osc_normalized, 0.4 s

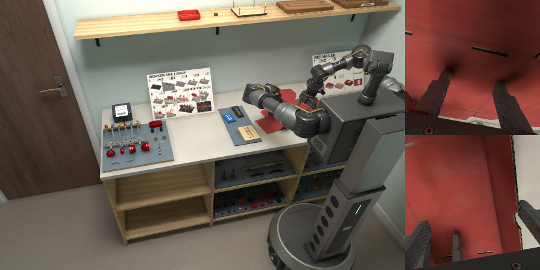R 519 -71 881, 9 2 -100, -98 -19 -10, 110. L 591 20 818, 11 -58 -81, 98 18 0, 55. Base. Camera -801 983 2037, 72 -20 -66, -27 -96 0

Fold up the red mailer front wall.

[-0.035, -0.013, 0.089, 0.000, 0.000, 0.000, -1.00, 0.000, 0.000, 0.000, 0.000, 0.000, 0.000, 0.00, 0.000, 0.000, 0.000]
